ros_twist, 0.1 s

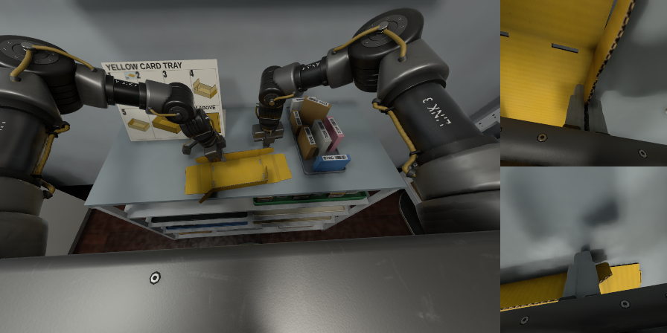R 556 -92 22, 0 0 -100, 12 -99 0, 0. L 511 85 21, 4 -28 -96, 99 12 1, 2. Base. Head -3 58. Camera 117 -3 579, 53 -3 -85, -5 -100 0

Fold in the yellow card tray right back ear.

right_twist: {linear: {x: -0.047, y: -0.022, z: 0.001}, angular: {x: 0.00, y: 0.00, z: 0.00}}
right_gripper: {position: 0.000}
left_twist: {linear: {x: 0.000, y: 0.000, z: 0.000}, angular: {x: 0.00, y: 0.00, z: 0.00}}
left_gripper: {position: 0.000}
cmd_vel: {linear: {x: 0.000, y: 0.000}, angular: {z: 0.00}}
head: {pan: 0.00, tilt: 0.00}
